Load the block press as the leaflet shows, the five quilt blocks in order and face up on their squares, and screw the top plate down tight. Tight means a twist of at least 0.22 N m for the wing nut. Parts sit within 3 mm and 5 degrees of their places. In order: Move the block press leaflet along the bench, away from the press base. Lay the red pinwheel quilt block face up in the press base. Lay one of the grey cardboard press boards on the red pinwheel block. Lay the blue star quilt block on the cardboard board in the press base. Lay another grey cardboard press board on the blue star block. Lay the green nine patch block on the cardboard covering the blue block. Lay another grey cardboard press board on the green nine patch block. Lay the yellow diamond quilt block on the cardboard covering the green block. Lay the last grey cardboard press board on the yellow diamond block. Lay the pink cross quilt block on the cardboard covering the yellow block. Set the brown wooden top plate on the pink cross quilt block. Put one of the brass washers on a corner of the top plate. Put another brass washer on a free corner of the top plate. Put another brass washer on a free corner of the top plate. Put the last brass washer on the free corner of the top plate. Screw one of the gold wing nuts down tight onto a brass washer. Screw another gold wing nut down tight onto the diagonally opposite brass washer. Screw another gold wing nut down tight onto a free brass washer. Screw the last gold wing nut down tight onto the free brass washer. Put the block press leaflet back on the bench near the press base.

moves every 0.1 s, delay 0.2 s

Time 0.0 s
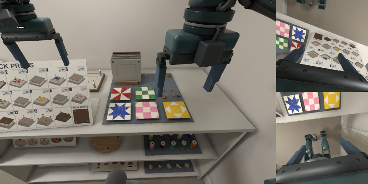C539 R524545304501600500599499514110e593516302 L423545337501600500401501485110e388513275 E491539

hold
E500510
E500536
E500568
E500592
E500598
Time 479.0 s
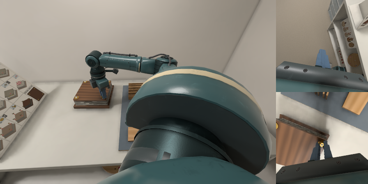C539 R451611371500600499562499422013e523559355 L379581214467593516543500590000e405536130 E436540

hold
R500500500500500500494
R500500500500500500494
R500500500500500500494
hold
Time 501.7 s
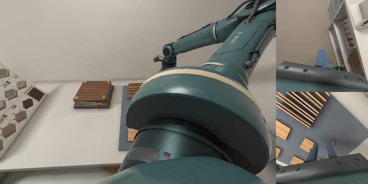C539 R536606385500600501562499579028e570512330 L378581214467593516543500590000e405536130 E436540

R525511503
R517508502500500500500
R510505501
hold
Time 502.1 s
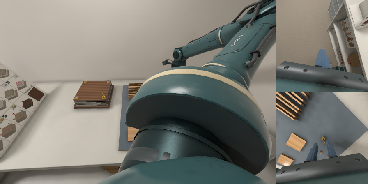C539 R548612386501600501561499579028e572513328 L379581214467593516543500590000e405536130 E436540

hold
R500500500
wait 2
R501504500
R501509500500499500500
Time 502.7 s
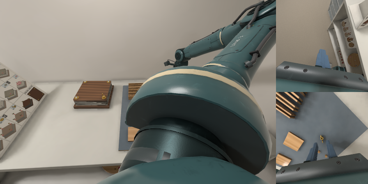C539 R550612387501600501561499579028e572514328 L379581214467593516543500590000e405536130 E436540

R500515500
R499519499500499500500
R500520499
R500519500
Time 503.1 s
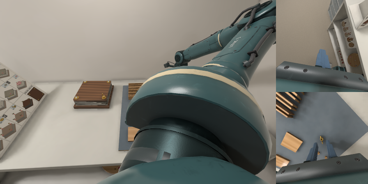C539 R550616387501600500560499580028e572515330 L379581214467593516543500590000e405536130 E436540

R500516500
R500512499
R500507500
hold
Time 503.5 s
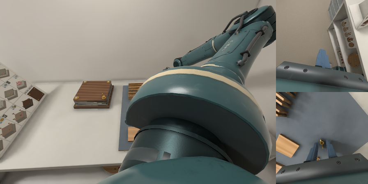C539 R550624386501600500560499580028e570519333 L379581214467593516543500590000e405536130 E436540

hold
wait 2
R499500500
R499501501
hold
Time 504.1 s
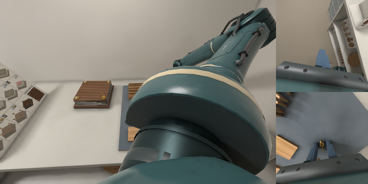C539 R550626386501600500560499580028e570520334 L379581214467593516543500590000e405536130 E436540

R499502501
R499502500
R500502499
hold
